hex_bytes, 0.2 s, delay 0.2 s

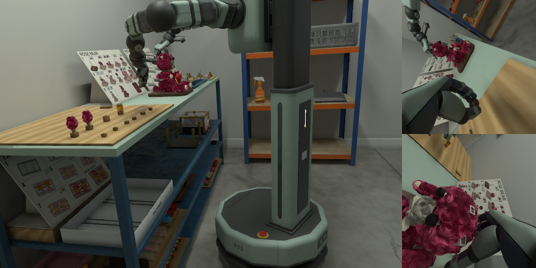R -232 60 1732, -15 97 19, -80 -1 -60, 61, tips 12 -10 103, 13 89 104, 6 37 63, -8 34 55. L -264 137 1274, -25 97 7, -13 4 -99, 14, tips 13 -26 104, 20 -52 105, 6 -54 105, -8 -36 47. Base. Camera 1026, -2 28 96, 100 7 0

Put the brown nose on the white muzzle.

8008008008008008003E380080080080080080080080080080080080078A6A077B8266AC7D4FEC800800800800800800800800800800800800800800800
